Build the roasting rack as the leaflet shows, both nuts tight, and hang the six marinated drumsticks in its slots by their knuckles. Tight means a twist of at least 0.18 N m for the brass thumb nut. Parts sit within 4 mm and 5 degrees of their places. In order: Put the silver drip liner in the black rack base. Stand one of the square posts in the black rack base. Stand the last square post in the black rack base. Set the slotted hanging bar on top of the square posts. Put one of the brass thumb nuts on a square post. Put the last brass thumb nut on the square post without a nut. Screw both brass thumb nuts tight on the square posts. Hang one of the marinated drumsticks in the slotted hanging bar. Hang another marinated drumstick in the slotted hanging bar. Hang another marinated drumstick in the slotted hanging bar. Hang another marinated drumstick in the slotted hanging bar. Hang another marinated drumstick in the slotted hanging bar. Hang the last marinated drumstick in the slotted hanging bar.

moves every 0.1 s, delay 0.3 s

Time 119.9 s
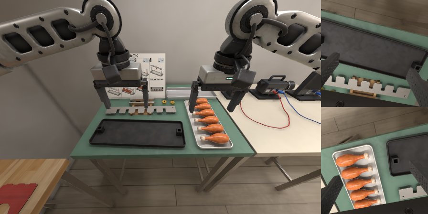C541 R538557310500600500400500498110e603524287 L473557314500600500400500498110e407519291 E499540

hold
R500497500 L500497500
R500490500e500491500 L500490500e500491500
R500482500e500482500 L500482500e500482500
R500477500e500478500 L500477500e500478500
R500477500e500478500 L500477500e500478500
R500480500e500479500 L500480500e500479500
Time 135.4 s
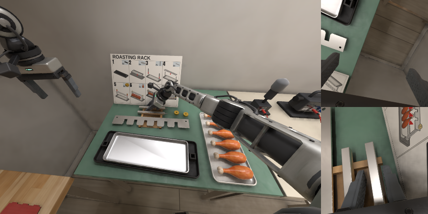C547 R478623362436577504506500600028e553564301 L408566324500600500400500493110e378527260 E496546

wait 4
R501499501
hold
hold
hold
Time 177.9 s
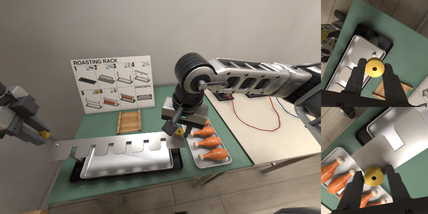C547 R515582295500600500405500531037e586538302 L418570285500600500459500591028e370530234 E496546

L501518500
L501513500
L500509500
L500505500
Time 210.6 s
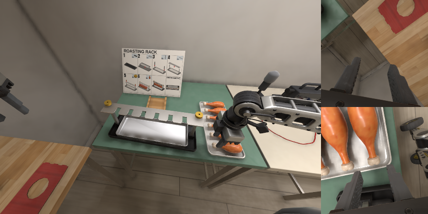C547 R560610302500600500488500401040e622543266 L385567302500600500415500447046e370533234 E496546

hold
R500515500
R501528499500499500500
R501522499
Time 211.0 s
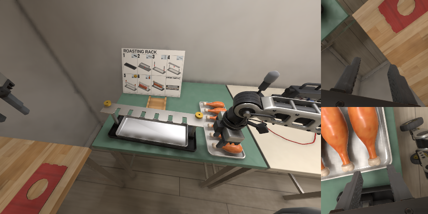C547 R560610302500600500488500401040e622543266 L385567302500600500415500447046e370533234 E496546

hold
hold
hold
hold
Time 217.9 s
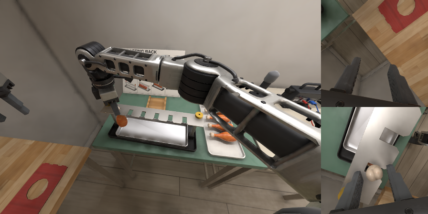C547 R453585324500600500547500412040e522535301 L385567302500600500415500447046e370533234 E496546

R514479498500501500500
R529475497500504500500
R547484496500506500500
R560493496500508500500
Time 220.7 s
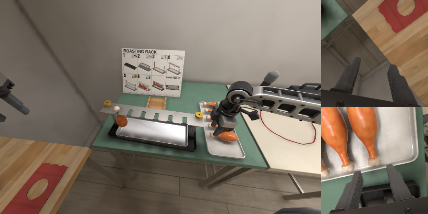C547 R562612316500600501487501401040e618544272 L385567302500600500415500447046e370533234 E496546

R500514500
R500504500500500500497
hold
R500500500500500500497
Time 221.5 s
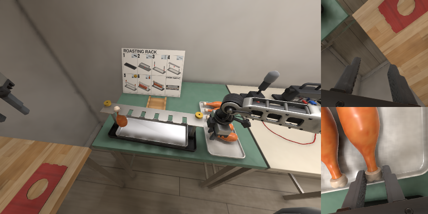C547 R562622316500600500489500401028e617548273 L385567302500600500415500447046e370533234 E496546

R500499500
R501488500
R503471500
R505460500
R507456499
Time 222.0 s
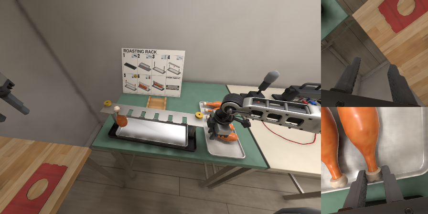C547 R562620315500600500489500401025e617547272 L385567302500600500415500447046e370533234 E496546

R509456499
R511456499
R511459499
R511463499
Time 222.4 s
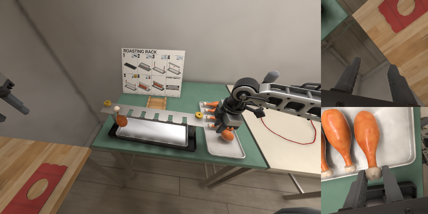C547 R565601315500600500489500401025e621541269 L385567302500600500415500447046e370533234 E496546

R508476499500500500497
R503491500
hold
hold
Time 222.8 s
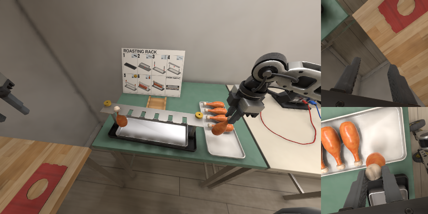C547 R570586315500600501489501401024e623536265 L385567302500600500415500447046e370533234 E496546

hold
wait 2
R482497488500489496500e494497513
R463495475500478491500e486499528 Le501499500
R451493469501472490500
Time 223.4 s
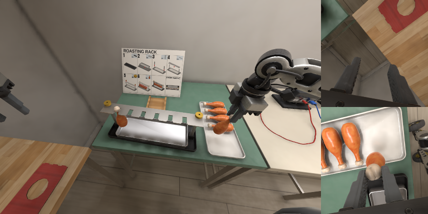C547 R570586315500600500489500401024e623536265 L385567302500600500415500447046e370533234 E496546

R446494467501470491500
R443495473502473491500e452494556
R441495483503479492500e439476558
R440496496502488495500e434468548
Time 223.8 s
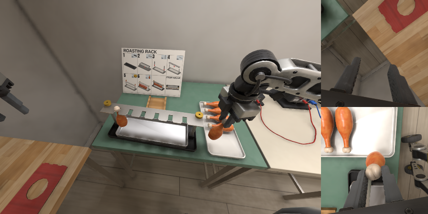C547 R553584304511599503523501403024e613537282 L385567302500600500415500447046e370533234 E496546

R440498506e436476536
R440500511e438480525
R439500513e439487518
R439499513e440494512
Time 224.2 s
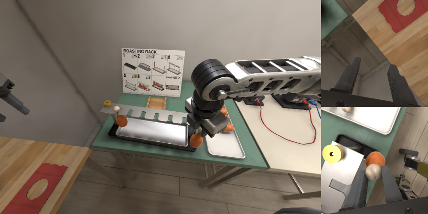C547 R524582299520597511547500412024e585527303 L385567302500600500415500447046e370533234 E496546

R439499512e441500507
R439500512
R439500513
R440500513
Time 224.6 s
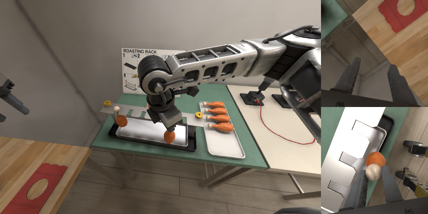C547 R498582304520597511547500412024e558523309 L385567302500600500415500447046e370533234 E496546

R443500514
R460500517
R479500521500500502500
R493501524497500508500
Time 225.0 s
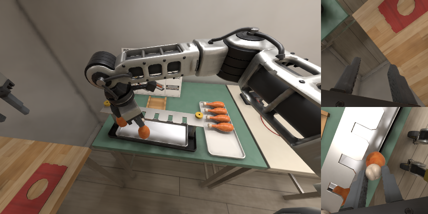C547 R475582308520597510547500412024e533524305 L385567302500600500415500447046e370533234 E496546

R500502523493500514500
R503504518493501514500
R501506512495501511500
R500505506
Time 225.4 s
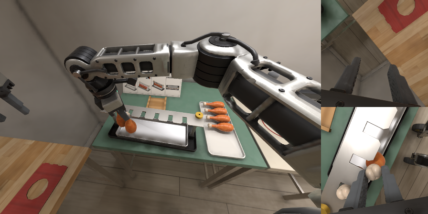C547 R466583318510599505547500412024e533527305 L385567302500600500415500447046e370533234 E496546

hold
R500501501500500500500
hold
R500502500500500500516
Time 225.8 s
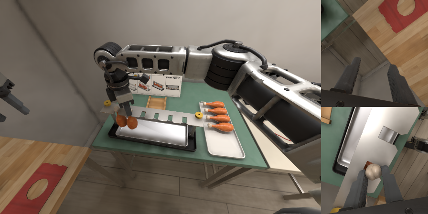C547 R467584321500600500547500412024e537530307 L385567302500600500415500447046e370533234 E496546

hold
R500501500
hold
hold
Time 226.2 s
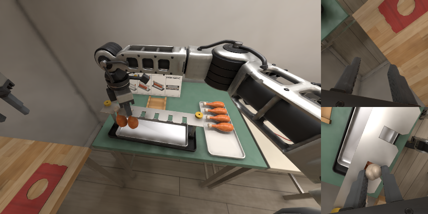C547 R467585321500600500547500412040e537530307 L385567302500600500415500447046e370533234 E496546

hold
R502498500
R510486500
R521475500500502500500
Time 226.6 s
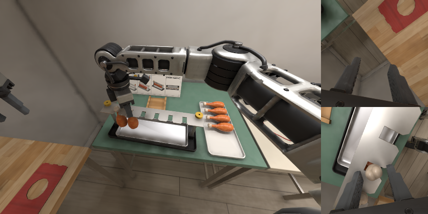C547 R467585321500600500547500412040e537530307 L385567302500600500415500447046e370533234 E496546

R540479502500506500500
R557488505500508500500
R564494506499509500500
R565495505499510500500
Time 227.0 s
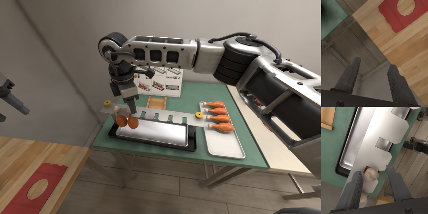C547 R477577322500600501543501410040e548526309 L385567302500600500415500447046e370533234 E496546

R565495505500510500500
R565495506500510499500
R566496506499510499500
R565497506499510500500
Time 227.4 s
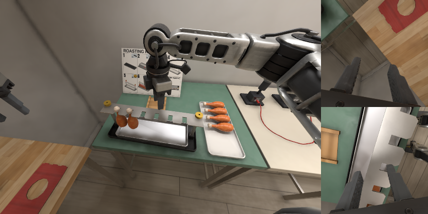C547 R505574324499600501530501405040e575525306 L385567302500600500415500447046e370533234 E496546

R564504505500510500500
R561514505500511499500
R554529505499511499500
R545542504499511500500
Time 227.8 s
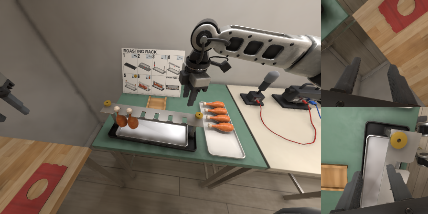C547 R533574327499600501515501401040e598527295 L385567302500600500415500447046e370533234 E496546

R537552503500511500500
R531555503501510499500
R526552503500509499500
R522545502500508500500e505512492
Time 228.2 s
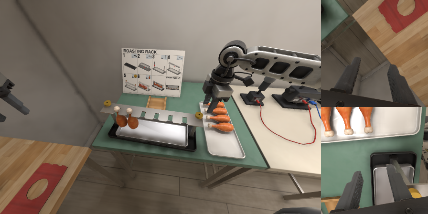C547 R556594329499600500496500400040e611534284 L385567302500600500415500447046e370533234 E496546

R513526501e503504495
R504507500
hold
hold
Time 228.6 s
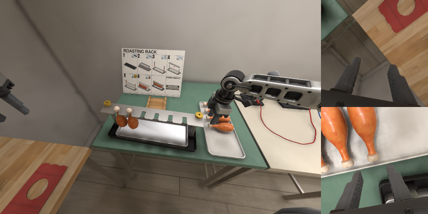C547 R563610329499600500487500401040e614539280 L385567302500600500415500447046e370533234 E496546

R501514500
R501527500500499499497
R500529499
R500524500500499500497
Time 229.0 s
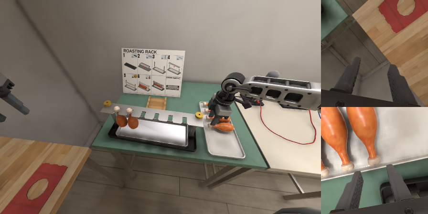C547 R564614329500600500487500401040e614540280 L385567302500600500415500447046e370533234 E496546

R500514500
R500504500500500500497
R500500500
R500500500500500500497
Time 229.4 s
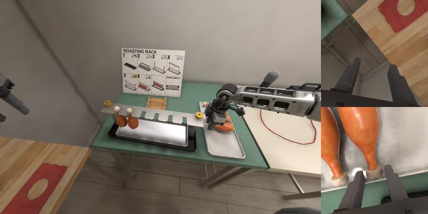C547 R564622329500600500488500401034e612544281 L385567302500600500415500447046e370533234 E496546

hold
R500500500500500500497
hold
R500500500500500500497
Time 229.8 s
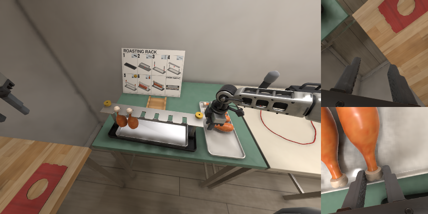C547 R564622329500600500488500401028e612544281 L385567302500600500415500447046e370533234 E496546

hold
R500497500
R502483500
R504466500
R507458499
R510456498
